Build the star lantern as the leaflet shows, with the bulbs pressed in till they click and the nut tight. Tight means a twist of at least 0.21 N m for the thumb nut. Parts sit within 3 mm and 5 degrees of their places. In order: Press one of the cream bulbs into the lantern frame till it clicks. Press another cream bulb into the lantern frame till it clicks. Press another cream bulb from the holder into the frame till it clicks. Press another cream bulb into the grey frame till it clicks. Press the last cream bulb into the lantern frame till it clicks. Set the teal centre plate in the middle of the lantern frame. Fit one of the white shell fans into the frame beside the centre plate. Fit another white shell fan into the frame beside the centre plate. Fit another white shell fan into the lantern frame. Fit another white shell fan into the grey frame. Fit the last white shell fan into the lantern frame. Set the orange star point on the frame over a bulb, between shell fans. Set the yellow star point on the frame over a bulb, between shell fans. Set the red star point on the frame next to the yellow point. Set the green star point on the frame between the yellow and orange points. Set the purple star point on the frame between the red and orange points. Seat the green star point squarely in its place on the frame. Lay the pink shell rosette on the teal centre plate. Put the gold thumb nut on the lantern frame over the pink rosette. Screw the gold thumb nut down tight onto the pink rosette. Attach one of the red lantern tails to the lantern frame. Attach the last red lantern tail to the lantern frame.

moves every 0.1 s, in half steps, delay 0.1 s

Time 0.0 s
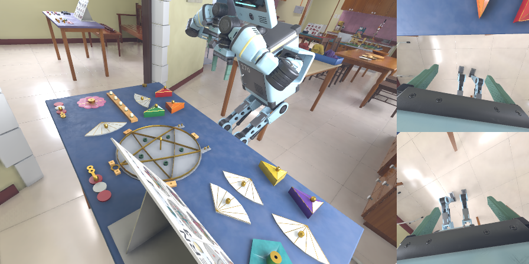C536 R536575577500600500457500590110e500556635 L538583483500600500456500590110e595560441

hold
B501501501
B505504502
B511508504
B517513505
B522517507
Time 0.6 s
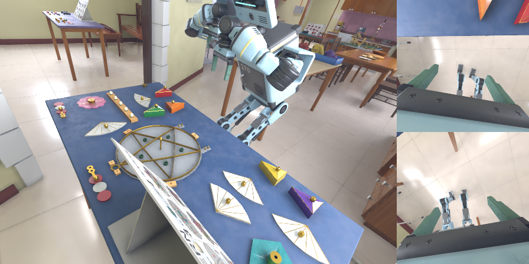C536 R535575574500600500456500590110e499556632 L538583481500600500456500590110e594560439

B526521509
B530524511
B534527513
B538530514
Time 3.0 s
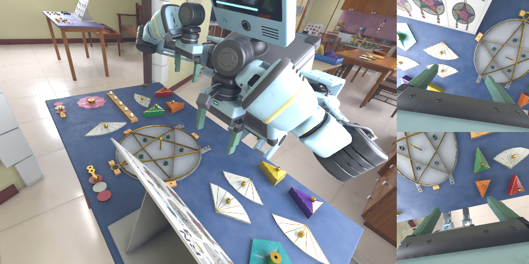C536 R498575443500600500437500577110e450556491 L522583352500600500437500577110e587560325

hold
hold
hold
R488490497500500500460e501488510
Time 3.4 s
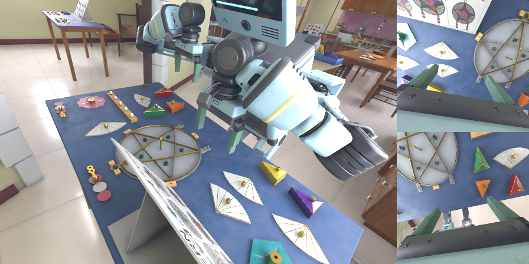C536 R498575443500600500437500577110e450556491 L522583353500600500437500577110e587560325

R472480495500502500460e500480524
R447482491500504500460e499484534
R419490484500506500460e500488540
R401496480500508500460e501484548
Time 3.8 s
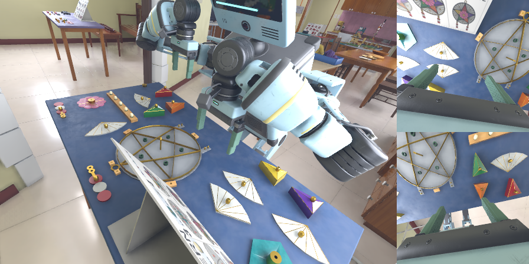C536 R492572442500600500438500578077e450553495 L523583352500600500437500577110e587560325

R393500482500508500469e503478547
R389500481500510502500e508466539
R391508479500510502500e509466529
R396528478500512502500e508476519
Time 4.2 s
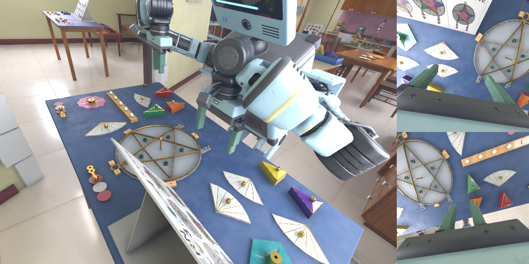C536 R469572437501600501443500582032e451548505 L522583352500600500437500577110e587560325

R405550481498512502500e503492512
R429578487498512502500e495522510
R453598491500512502500e491538507
R473610493500510500500e491546509
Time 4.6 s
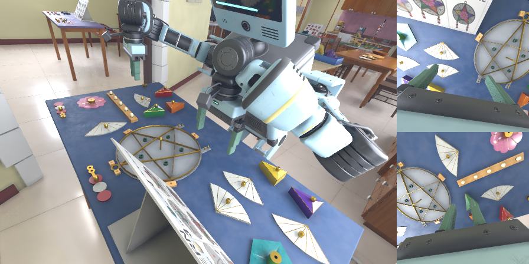C536 R449583434500600500451500587032e451547508 L522583352500600500437500577110e587561325

R484606494498510500500
R492600497500508502500
R496584500500506502500
R500562500
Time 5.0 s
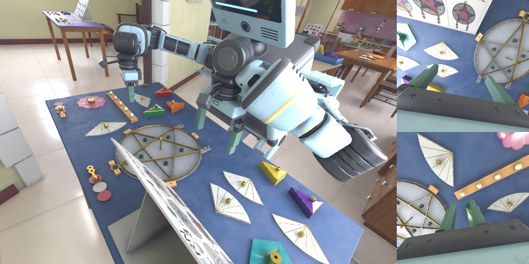C536 R444606432500600500457500590032e449557509 L522583352500600500437500577110e587561325

R500538498
R500522500
R500510500
hold
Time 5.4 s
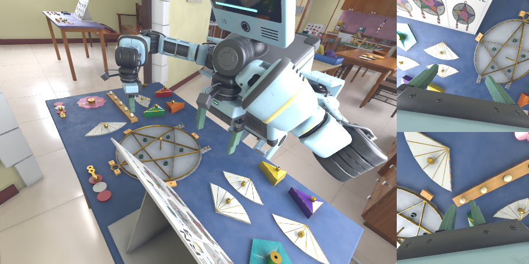C536 R444616432500600500459500591032e449562509 L522583352500600500437500577110e587561325

hold
hold
R500510500500502500500
R500520500
R502526500
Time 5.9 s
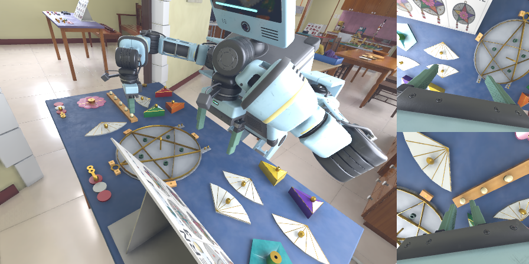C536 R444617432500600500459500591032e449562509 L522583352500600500437500577110e587561325

R502526500
R500520500
R500512500
hold
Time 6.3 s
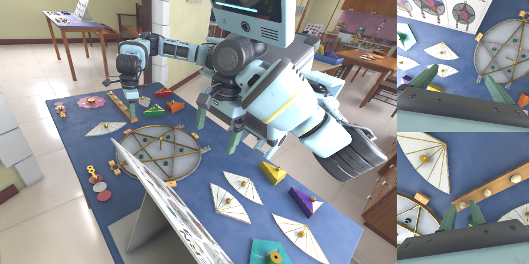C536 R444622432500600500459500591032e449565509 L522583352500600500437500577110e587561325

hold
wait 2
R500500500498500500468
hold
hold
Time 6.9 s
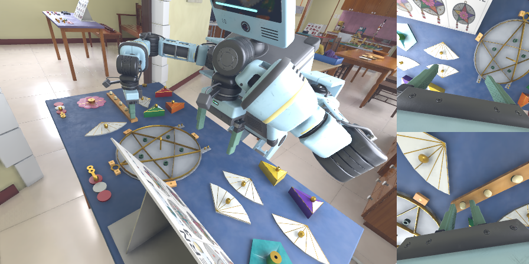C536 R444623432500600500459500591026e449565509 L522583352500600500437500577110e587561325

R500500500
R500498500e500490496 L502498500
R500480500e500490496 L514488497500498500500e518480498
R502460496e500482496 L531480495500494500500e539466492
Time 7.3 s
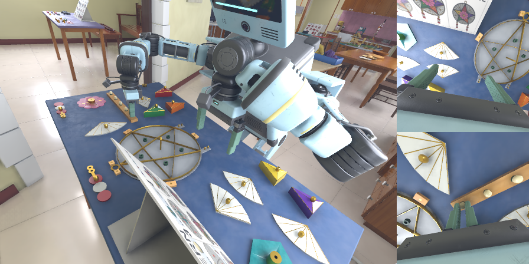C536 R444623432500600500459500591012e449564510 L523583352500600500437500577110e587561325

R518440482e500470480 L561486488500484500500e571460489
R536428459 L588496482500476500500e606460488
R553444429502500500500 L605500476500466500500e623466494
R563470406 L609508476502460500500e621490500
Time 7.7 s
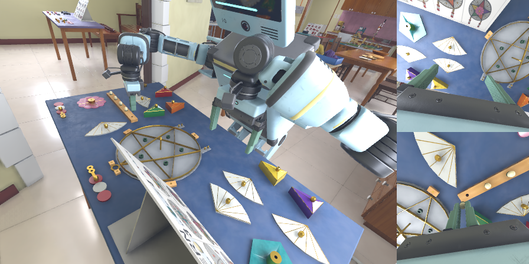C536 R448611428500600499459501591012e449559505 L535580350500600500428500570110e602552323

R568492400 L598532481502458500500e610520503
R568502402 L582558486500460498500e596534505
R570506404 L557576492500464498500
R570506404 L532582497500470500500
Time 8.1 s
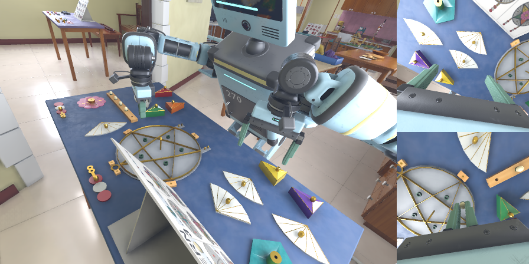C536 R463607407500600501459499591012e451555483 L557587346500600500410500544110e627555323

R570506404 L516572498500480500500
R568502404 L504552498500488500500
R566504404 L502530500500494500500
R561510410 L502512500
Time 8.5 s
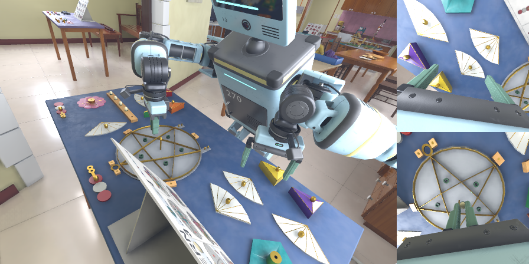C536 R478608385500600501460499591012e461556460 L561602345500600500404500528110e634561324

R545528434
R524546462 L498500500500500500500
R508542483 L498500502
R503526494
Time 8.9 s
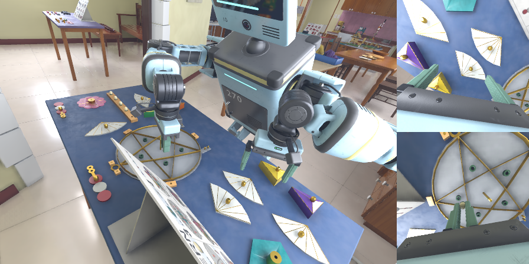C536 R489614370500600501459500591012e471559445 L562604345500600500404500527110e635562324

R500510498
hold
R500500500
hold
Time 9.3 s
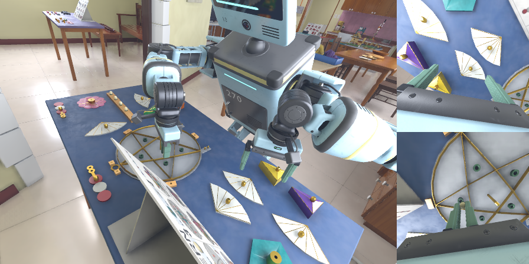C536 R489617370500600500459500591012e471561445 L561604345500600500404500527110e635562324

hold
R502510496
R507518495
R509518495
R507514495
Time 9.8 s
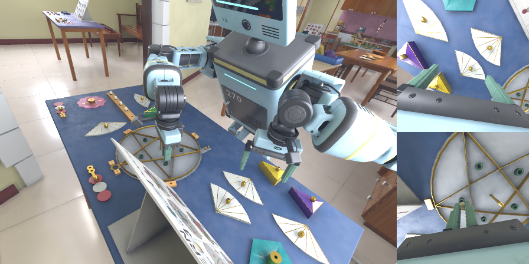C536 R490620369500600500459500591012e472562444 L561604345500600500404500527110e635562324

R502512496
R502514498
R502514500
R502516500
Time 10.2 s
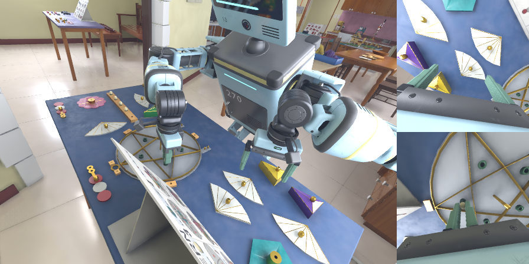C536 R490622368500600500460500591012e473564443 L561604345500600500404500527110e635562324

R504512500
hold
R504502500
R504496500
hold
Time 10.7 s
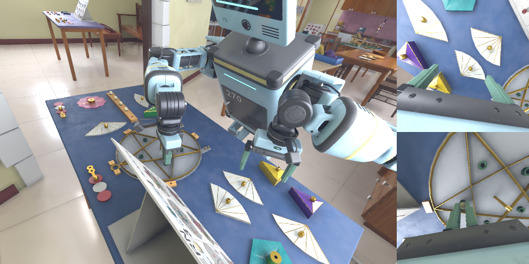C536 R490623368500600500460500591012e473564443 L561604345500600500404500527110e635562324

hold
R500500500500500500500
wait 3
R500500500500500500520
hold
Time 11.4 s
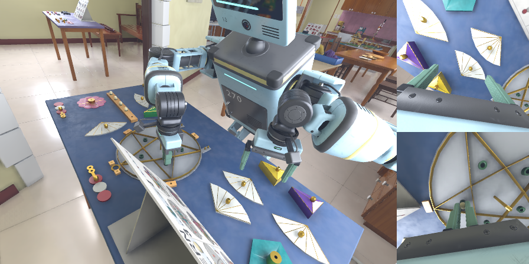C536 R490623368500600500459500591012e473564443 L561604345500600500404500527110e635562324

hold
hold
R500498500
R502482500
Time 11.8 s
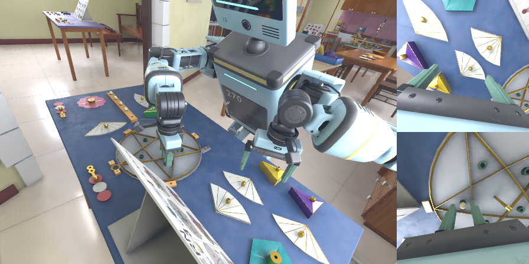C536 R490623368500600500459500591032e473564443 L561604345500600500404500527110e635562324

R502464502
R495446514
R481432528
R461452554500502498500
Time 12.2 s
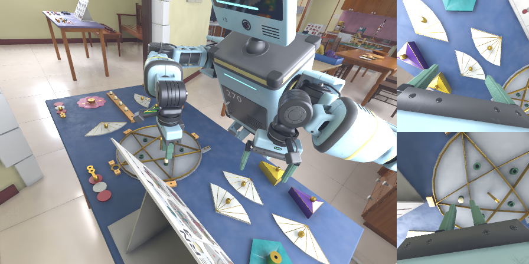C536 R490614370500600500459500591032e472561444 L562604345500600500404500527110e635562324

R442482581500504498500
R431498594500506500500
R430500596500506500500
R431498594502506500500
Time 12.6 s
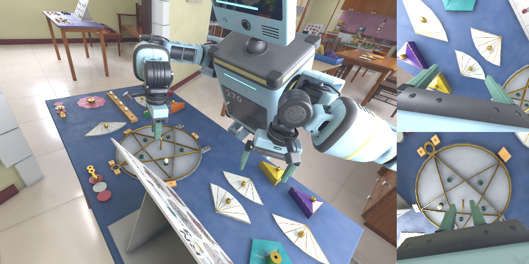C536 R477610388500600499463501593032e460557460 L561604345500600500404500527110e635562324

R429496591502508500500e462496597
R429496591502508500500e470496598
R431498594502506498500e476504598
R431498594500506498500e484500599
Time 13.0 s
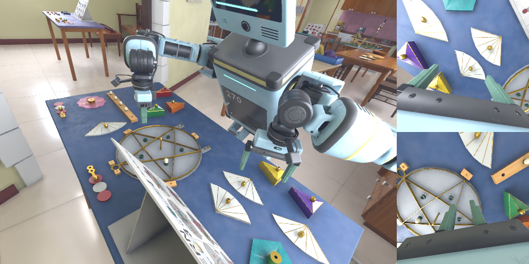C536 R461609408500600500468500595032e451557482 L561604345500600500404500527110e635562324

R430500596500508500500
R431498594500508500500
R431504594502506500500
R437506584502504500500
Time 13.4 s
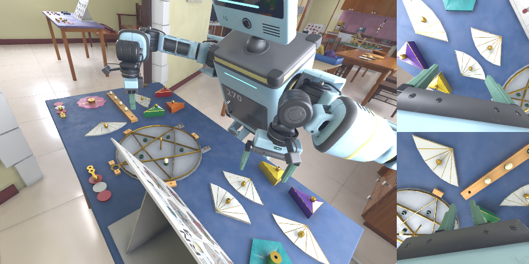C536 R445609430501600499473501596032e449558504 L562604345500600500404500527110e635561324

R448516575502504500500
R465526553
R481532526500502500500
R493526509
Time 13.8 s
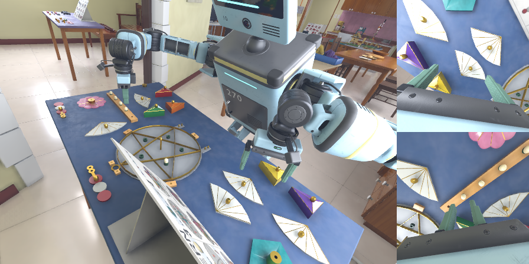C536 R436613444500600500475500597032e450561519 L561604345500600500404500527110e635561324

R498516502
R498506500
hold
hold
R500510496
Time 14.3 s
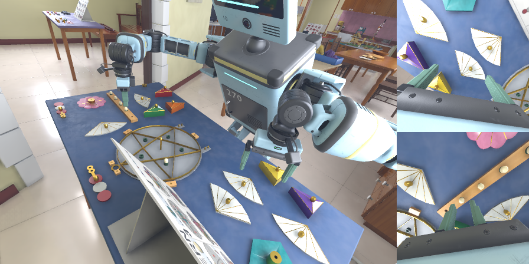C536 R435616445501600500475500597032e451563520 L561604345500600500404500527110e635561324

R499520494
R498526496
R498526498500500502500
R500520500
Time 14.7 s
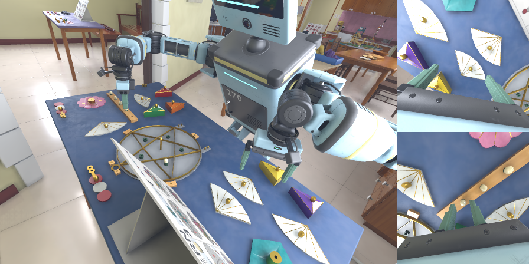C536 R435620444501600500475500597032e450564519 L561604345500600500404500527110e635561324

R500512498500500500500
R500508498
hold
hold
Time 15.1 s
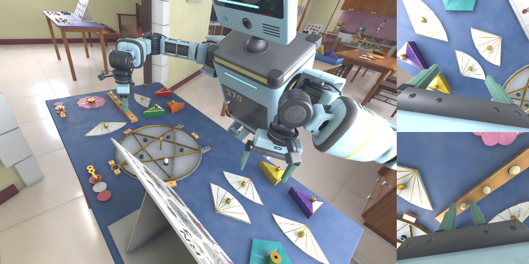C536 R434623443500600500475500597032e450566519 L561604345500600500404500527110e635561324

hold
R500498500500500500468
hold
R500500500
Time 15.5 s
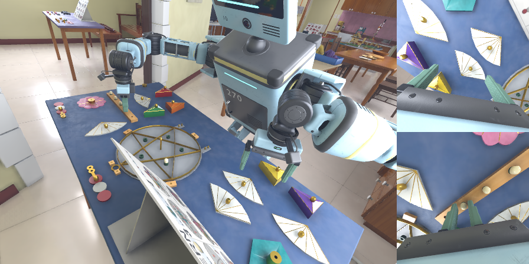C536 R434623443500600500475500597017e450566519 L561604345500600500404500527110e635561324

hold
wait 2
R502490500
R502472498
R512458479
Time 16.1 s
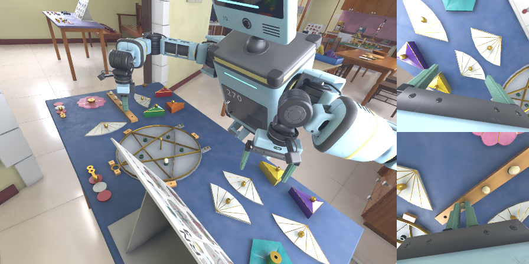C536 R435622444500600500475500597012e450565519 L561604345500600500404500527110e635561324

R531454451
R547466426
R559484409e494484419
R564494404
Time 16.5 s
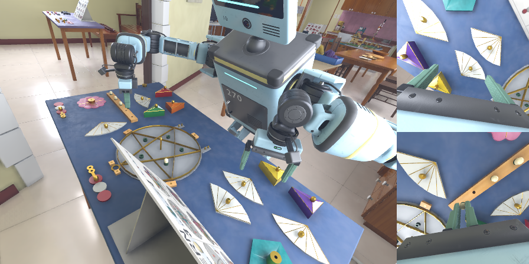C536 R441613434500600500475500597012e449562510 L562604345500600500404500527110e635561324

R568496402
R569498406
R565496408
R554504419
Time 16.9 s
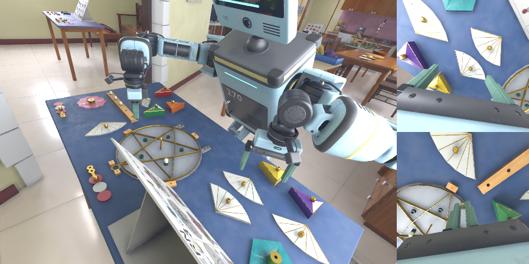C536 R456612412500600500475500597012e450561489 L561604345500600500404500527110e635561324

R542514436e519500433
R528520459
R512520481
R505516494
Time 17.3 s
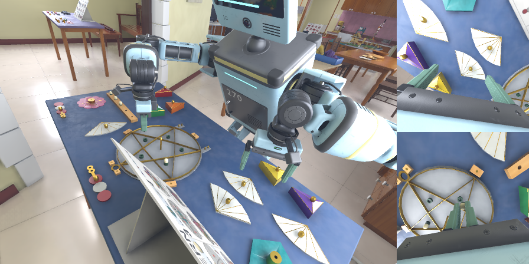C536 R465615398500600500476500597012e454561474 L562604345500600500404500527110e635561324

hold
hold
hold
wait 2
R500508500
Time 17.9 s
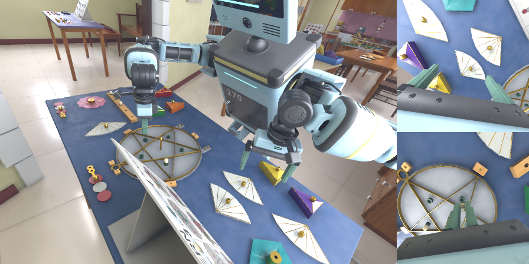C536 R466617397500600500475500597012e454562473 L561604345500600500404500527110e635561324

R500516498
R500518498
R500516498
R500512500
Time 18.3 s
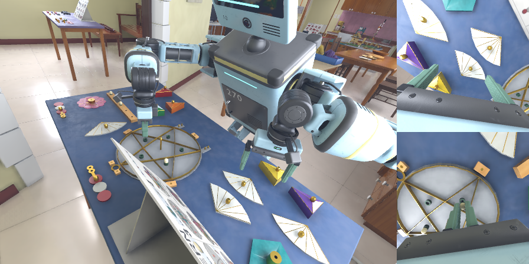C536 R466620397500600500475500597012e454564473 L561604345500600500404500527110e635561324

R500512500
R500514500
R500516498
R500518500
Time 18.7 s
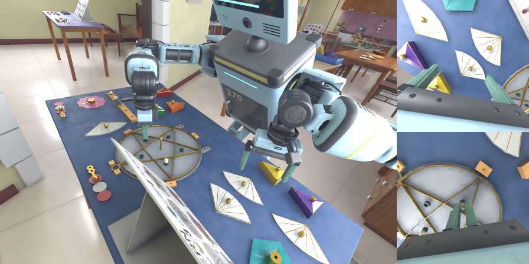C536 R466622396500600499475500597012e454565473 L562604345500600500404500527110e635561324

R500516500
R500516502
hold
R500510502
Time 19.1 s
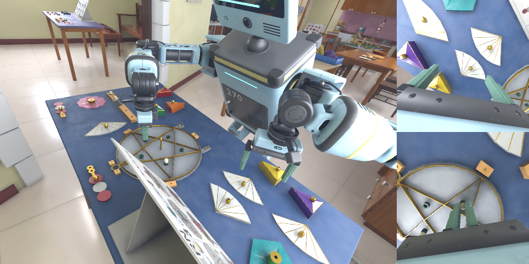C536 R466623396500600499476501597012e454566473 L562604345500600500404500527110e635561324

R500504502
R500502502
hold
hold
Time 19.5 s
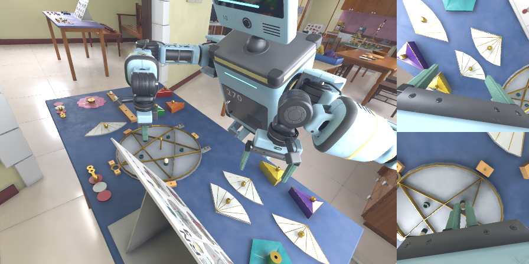C536 R466623396500600499475501597012e454566473 L561604345500600500404500527110e635561324

R500502502502500500519
hold
hold
hold
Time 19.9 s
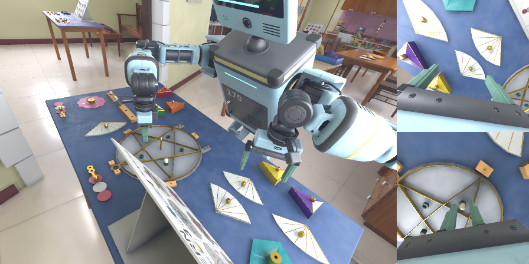C536 R466624397500600500476500597032e454566473 L561604345500600500404500527110e635561324

R500490498
R500472498
R491458513
R472450537
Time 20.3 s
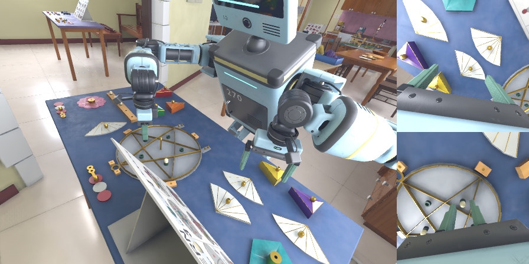C536 R466620397500600500475500597031e454564472 L561604345500600500404500527110e635561324

R454456562500502500500
R444478581500504500500
R437494592500504500500e482492597
R435498594500504500500
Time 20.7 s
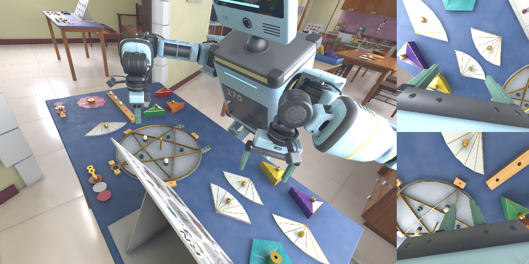C536 R455612412500600500477500597031e450561486 L561604345500600500404500527110e635561324

R437498594500504498500
R439502594502506498500
R439502592500506500500
R439502592500504500500
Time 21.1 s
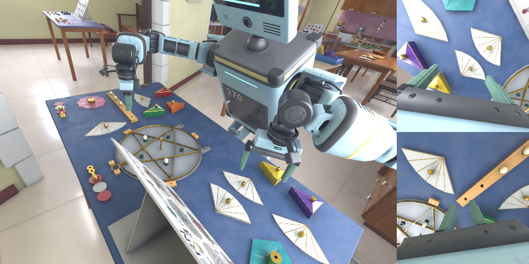C536 R441612433500600500481500598031e449561507 L561604345500600500404500527110e635560324

R439502590502504500500
R442502583
R456508562500502500500
R472518537
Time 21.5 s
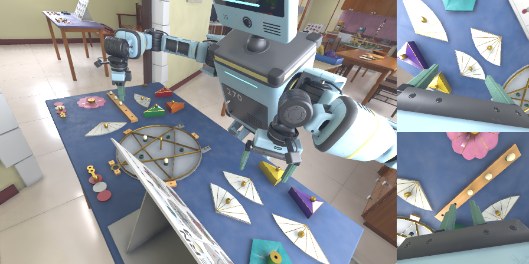C536 R428613452500600500483500599031e451563524 L561604345500600500404500527110e635560324

R484520521
R495514508
hold
hold
